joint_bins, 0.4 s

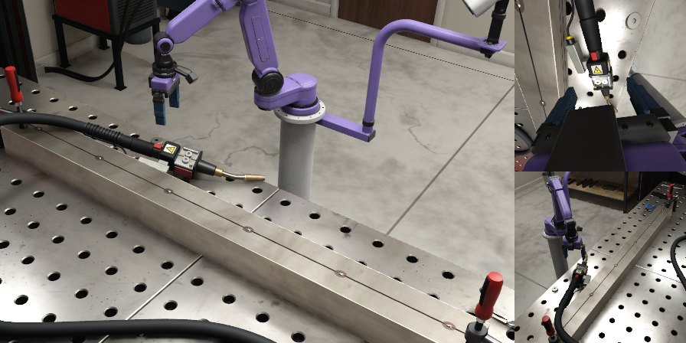R joints 18 18 8 115 0 56 35, 379 -218 211, 0 0 -100, -94 -34 0, 94. Camera 1599 945 1186, -67 -46 -58, -58 82 2

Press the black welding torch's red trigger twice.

done
